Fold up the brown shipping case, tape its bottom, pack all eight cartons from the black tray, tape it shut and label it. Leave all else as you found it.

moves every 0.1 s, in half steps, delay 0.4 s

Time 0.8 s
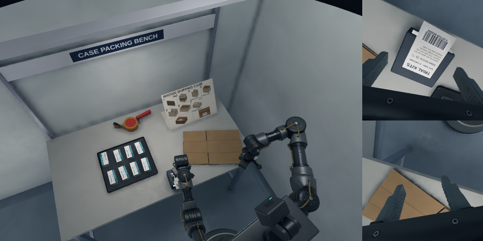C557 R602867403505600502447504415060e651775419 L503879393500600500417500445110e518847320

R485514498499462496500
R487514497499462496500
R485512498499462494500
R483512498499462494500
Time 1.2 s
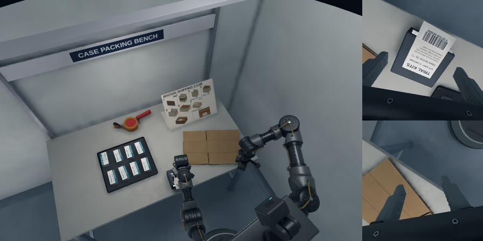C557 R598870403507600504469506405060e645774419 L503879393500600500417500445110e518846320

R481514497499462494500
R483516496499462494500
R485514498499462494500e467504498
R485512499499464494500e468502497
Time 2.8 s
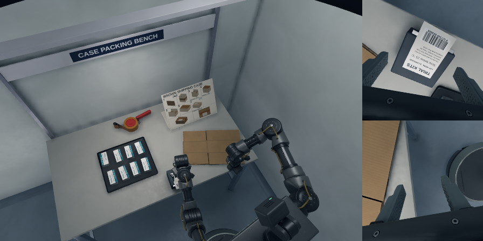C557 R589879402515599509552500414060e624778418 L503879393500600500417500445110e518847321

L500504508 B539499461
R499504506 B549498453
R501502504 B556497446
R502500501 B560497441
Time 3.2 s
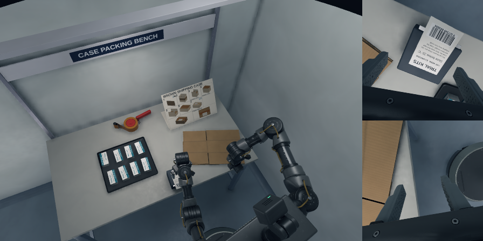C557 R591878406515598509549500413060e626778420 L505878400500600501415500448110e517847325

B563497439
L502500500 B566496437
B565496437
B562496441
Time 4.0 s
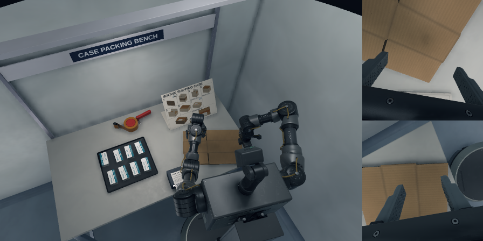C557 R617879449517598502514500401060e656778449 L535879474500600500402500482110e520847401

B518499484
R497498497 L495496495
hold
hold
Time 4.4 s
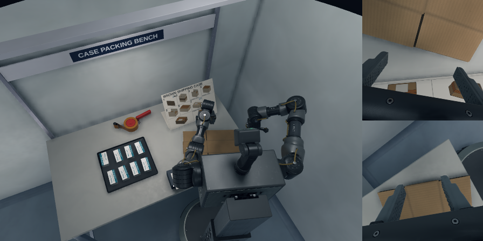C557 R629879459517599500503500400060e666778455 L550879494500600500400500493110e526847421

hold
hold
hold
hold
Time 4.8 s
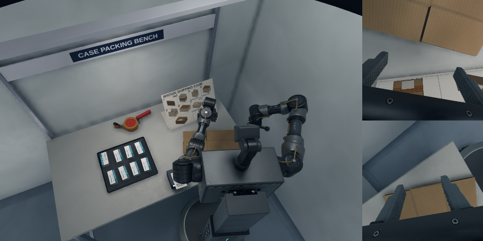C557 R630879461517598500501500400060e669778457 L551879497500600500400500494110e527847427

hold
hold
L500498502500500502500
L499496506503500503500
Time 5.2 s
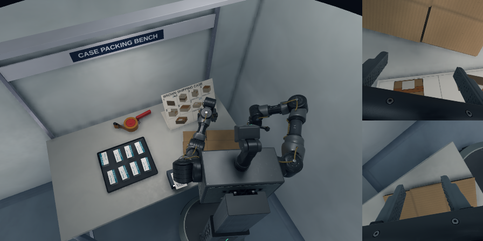C557 R630879461517599500501500400060e669778457 L552879497500600500400500495110e527847427

L496492509508502508500
L493486512511502512500
L494482516516502515500
L493480520519502518500
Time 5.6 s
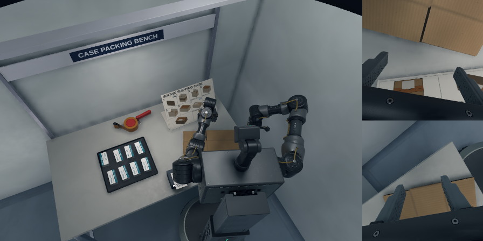C557 R630879461517599500501500400060e669778457 L552878497499600501400499495110e527847427

L493478522522504521500
L495476522525506525500
L495476522527508526500
L496474524531512527500
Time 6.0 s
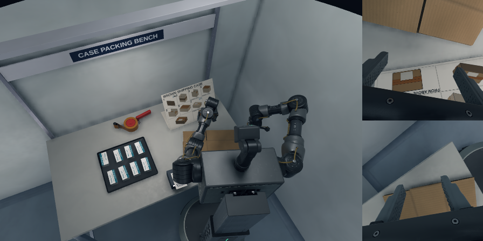C557 R630879461517598500501500400060e669778457 L550876500490599510401491496110e525847428

L498474527536516528500
L502474533540522527500
L506474540542530527500
L513472544543542524500
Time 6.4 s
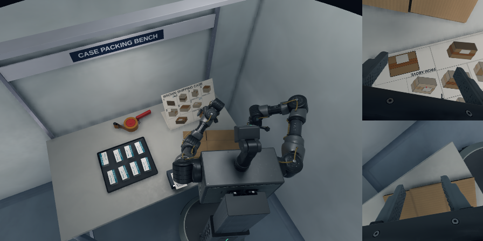C557 R630879461517599500501500400060e669778457 L549871505473592528404473497110e519845431

L522472546543554523500
L524480539534566521500e417446533
L523498525524576523500e409432533
L511522503508580523500e402424528
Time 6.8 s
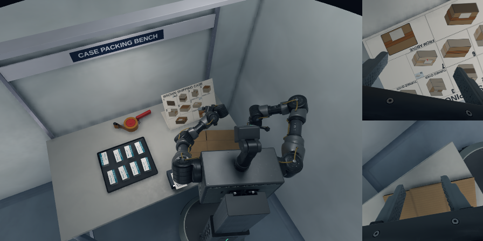C557 R630879461517599500501500400060e669778457 L550865512464573558411454503110e508841436

L493542481494578524500e402420520
L470556460479572524500e408420510
L446566441469564524500e412420503
L427566427460552522500e419422497
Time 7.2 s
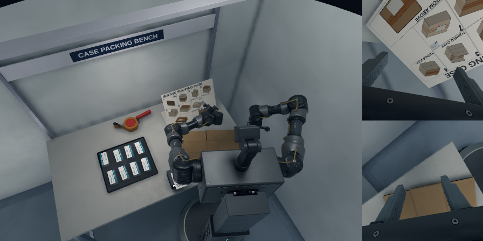C557 R630879461517599500501500400060e669778457 L555864518494552585433435535110e487825444

L409562415456544521500e426424491
L397554406451536520500e433426488
L391544399451528518500e440432484
L391532399450520516500e444438481
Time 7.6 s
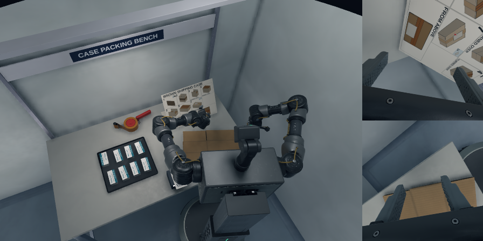C557 R630879461517598500501500400060e669778457 L545877507520569570468437571110e469809445

L395524398452516514500e454444480
L404512404455510511500e458450479
L416504411461506510500e464458480
L430500423467504508500e473470482
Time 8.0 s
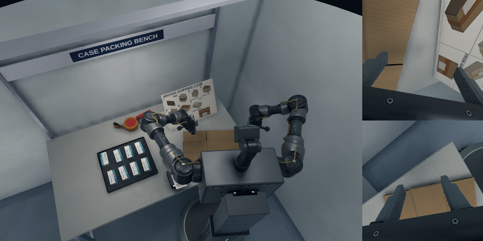C557 R630879461517598500501500400060e669778457 L522887487521590539492462592110e455795442

L445496435473502507500e478474485
L461496450478500503500e488480493
L476496469486500501500e493486496
L488496486492500502500e498496499
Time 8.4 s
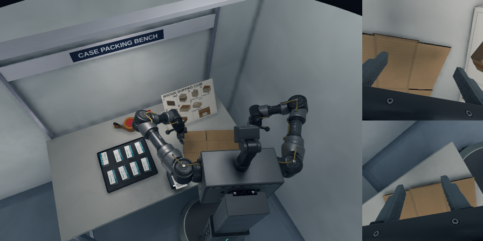C557 R630879461517598500501500400060e669778457 L506889470516598514498486599110e449788438

L497498495
hold
hold
hold
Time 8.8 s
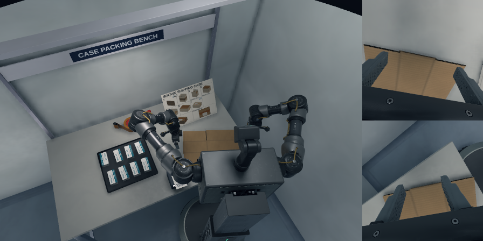C557 R630879461517598500501500400060e669778457 L498888461514599501498499600110e445784435

R493528506 L502500500500502500460
R488550511 L501500498500502500460
R490542511 L502500500500500500460
R495516505500498500500 L500500500500500500460
hold
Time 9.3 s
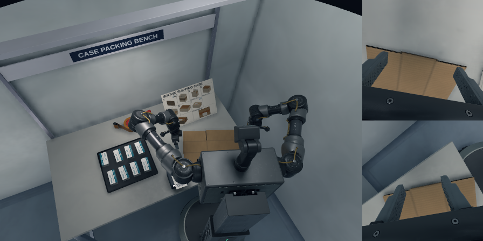C557 R630879461517598500501500400060e669778457 L498888461514599500498500600110e445784435

hold
hold
hold
hold
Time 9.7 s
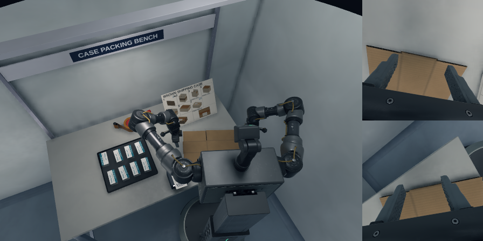C557 R628886463517598500502500400060e666784458 L498888461514599500499500600064e445784435

R494536499500500490500 L510534500
R487570497502500481500 L520570497
R483590496500500475500 L524590496
R481584498501500477500e404568511 L520584499e530556513
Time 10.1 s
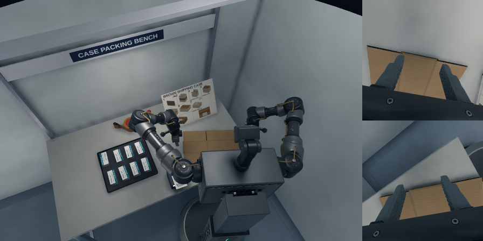C557 R628886463517598500502500400060e666784458 L498888461514599500499500600060e445784435

R487564497501500485500 L516562498e525542510
R493538498 L512540499e516528504
R497526497 L508528500e511524502
R496524499 L508526500e511518503
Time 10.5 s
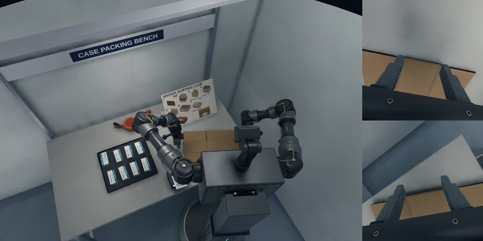C557 R626900462530595500502499400060e649797461 L502902460514599500499500600060e451796438

R496516499 L504518501
R496506501
hold
hold
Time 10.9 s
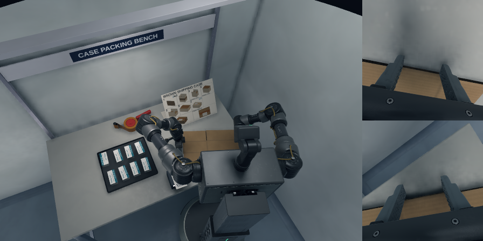C557 R624908462534594500501500400060e644803461 L504911460514599500499500600060e454801439

hold
R490498500 L508500500
R484496500 L516500500
R484496500 L516500500
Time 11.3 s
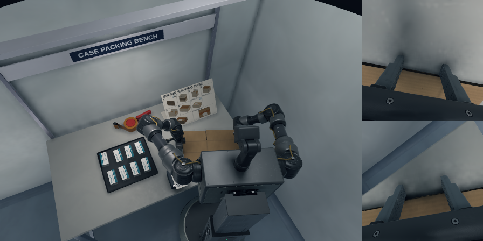C557 R624910462534594500502500400060e644803460 L505912460514599500499500600060e454801440

R492498500 L510500500
R492498500 L510500500
R490496500 L511500502
R488492501 L513492501
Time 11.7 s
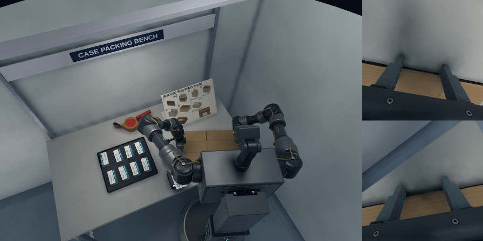C557 R622909462534594500502500400060e642803461 L506912460513599500499500600060e456802440

R487490499500500502500 L513482503
R487488499 L515466501
R485484499 L514456499
R485454499499500515500 L512460499
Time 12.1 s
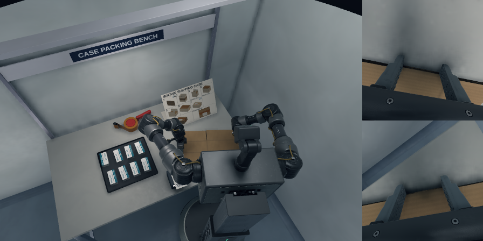C557 R622909462535594500502500400060e641803461 L507912460512599500498500600060e456802441

R484426500499500523500 L508474500
R480422501501500529500 L508482500501500494500
R473438500501500529500 L508484500500500492500
R469444499498500527500e552454493 L506486501500502492500
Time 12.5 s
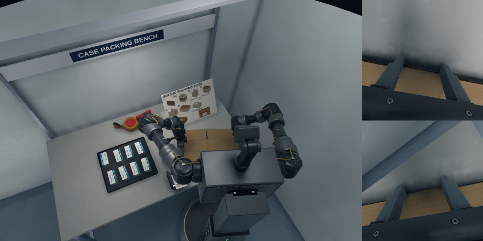C557 R621907462536593501502500400060e641802461 L507907460512599500498500600060e455798441

R465446500498500525500 L504486501500502492500
R459446502500500525500 L504486501500500492500e485490491
R454450499499502523500 L505482503502500489500e483484490
R452454497499502521500 L504482501502502489500e480492486
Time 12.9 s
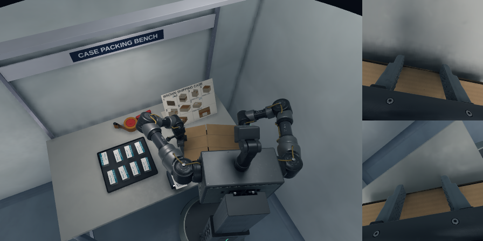C557 R618892462518598501502501400060e656789461 L507902460515599500498500600060e452796440

R452456499499500521500 L502482501501500487500e478494485
R449460500499500521500 L502482501501500485500e475494481
R446466499500500518500 L502480501501500485500
R444468497500500518500 L502478500501500485500
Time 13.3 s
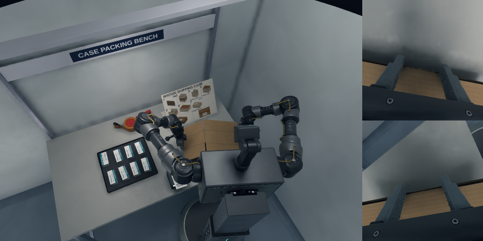C557 R611883462504600500502500400060e660784460 L507900460519598500498500600061e450794438

R444470497500500518500 L500478500501500485500
R440474498500500516500 L500478500501500485500
R436480499499500513500 L502480500500500484500
R434484500499500513500 L502482500500500484500
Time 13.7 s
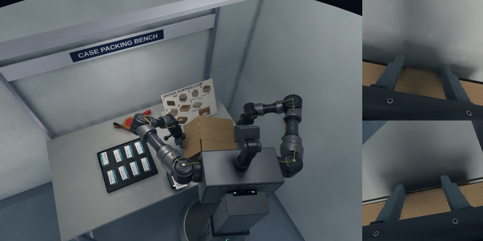C557 R599874462489599500502500400060e662780459 L508896461529596501499500600061e444793434

R430486499499500515500 L500482500500500484500
R419490497500500516500 L501476498499500480500
R407494498501500520500e455518511 L503472497500500475500
R411500499499500515500 L501476498500500473500
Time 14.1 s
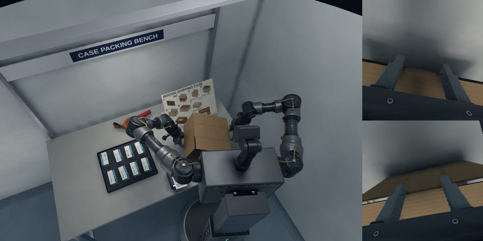C557 R588869462480598500501500400060e659780460 L508892461538593501499500600060e440792430

R424504500 L500480498500500473500
R438508499500500502500 L500478500500500475500
R454508499 L500476500501500479500
R475504498 L502484500
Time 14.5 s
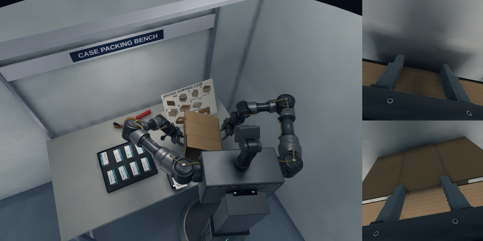C557 R572867461469595500501500400060e651783462 L508888460551586501499500600061e434793424

hold
L504498499500500498500
hold
hold
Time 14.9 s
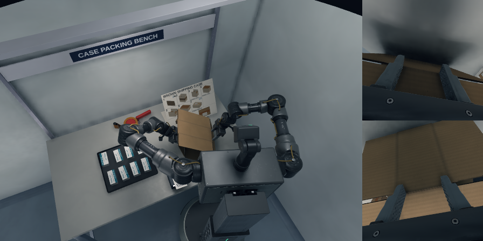C557 R558868461466594499502500400060e640785463 L508883460565576501499500600061e430794418

hold
hold
R504500499 L502504500
R519498502 L500534502500500502500
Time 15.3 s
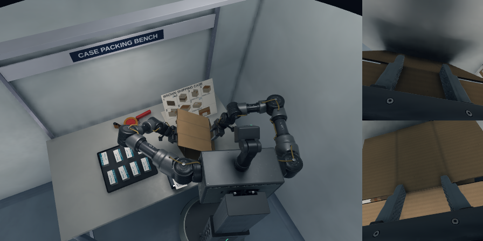C557 R557868461466594500501500400060e639785463 L508882460566575501499500600061e429794418

R535498502500500500460 L500568502
R540496503500500500460 L500586502499500506500e529540524
R537498501500500500460 L502588500499500513500e534538529
R532498503500500500460 L502586500500500516500e536536528
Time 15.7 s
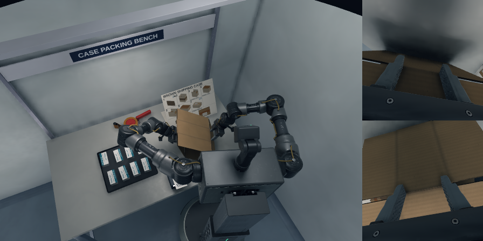C557 R558868461466594500501500400060e641785463 L508883460566575501499500600060e430796418

R529500501500500500470 L501580498500500516500
R531498501 L500552500502500516500
R537500501502500500500 L498524499501500512500
R535508502510492506500e547506489 L492506500
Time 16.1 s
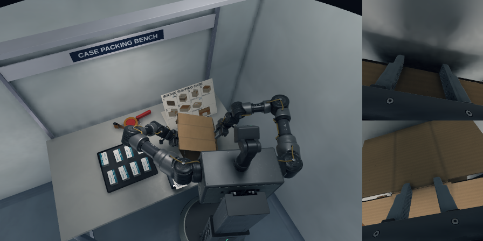C557 R564867461466594500502500400030e647785463 L508898461563578500499500600061e435802422

R529518501520486514500e562520485 L487502499500500500500
R522526499527482516500 L484498500501500496500
R518532498527482516500 L484494500500500492500
R514536497524480515500 L489478505500500490500
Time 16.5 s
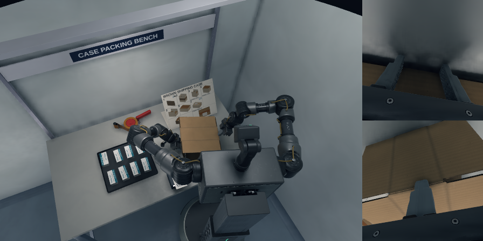C557 R570867462465594500502500400000e654784461 L508910460554584500499500600060e440807426

R514542497524480513500 L497472503499500488500
R515544494526480512500 L501460504501500485500
R515546494525480510500 L503454503500500484500
R513546495523480509500 L501446506500500484500
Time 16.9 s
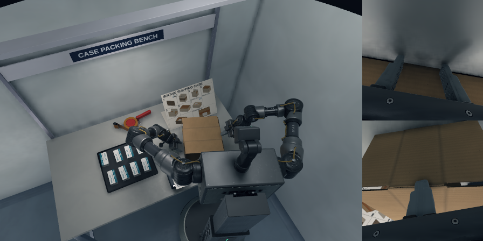C557 R574866462452587511511519402000e667789457 L505909460556583501499500600060e438807424

R509544494522480507500 L501442504500500482500
R509544494524480506500 L501442504500500482500
R496524501526480514500 L500446502500500482500e481480482
R499508502527480516500 L500450500500500482500
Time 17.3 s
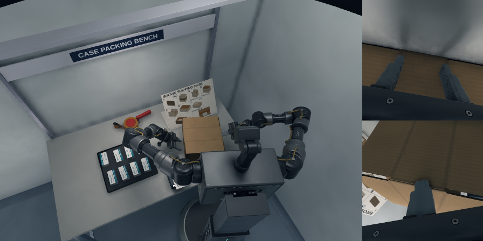C557 R575867462437575521518540410000e680799450 L505902460564577501499500600060e434805421

R500508498527480518500 L501454498500500482500
R500510498527482518500 L504464499500500482500
R500514500528482520500e517532469 L504474501500500482500
R500516500528482520500 L504488501500502484500
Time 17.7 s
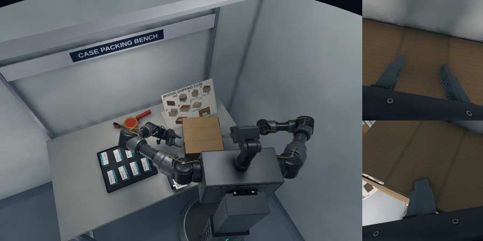C557 R577873462427565523525557422000e688810442 L505890461573568501499500600060e429801416

R498516500528482520500 L504496499501500487500
R498516500527482518500 L504500499500500490500
R496516501527482518500 L504500499500500490500
R496518501526482520500
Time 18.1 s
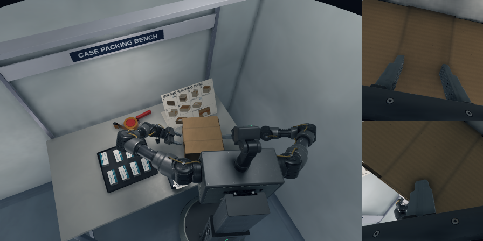C557 R576875461416550524527574438000e693818434 L505882460581558501498500600060e427800413

R496516501526482520500 L500502500499500496500
R498514500528482520500
R498512499527482518500
R496510499525482519500
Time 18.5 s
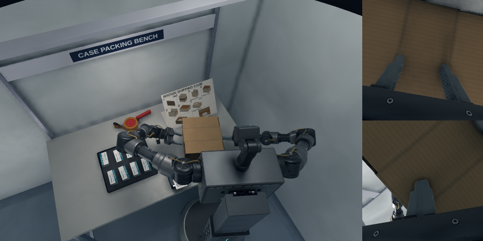C557 R576879462407531519522589460000e692826430 L506882460586551501499500600060e427803412

R496506499525482519540
R496504499527482518540
R496502499525482517540
R496500499515488511540
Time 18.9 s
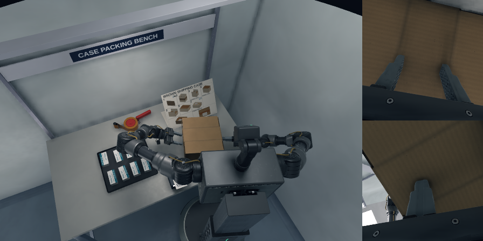C557 R575881462402515511512597481000e688831429 L506882460587550501499500600060e427803412

R496502499505496505540
L506500501
R492506500 L511502502
R490506500 L513502501
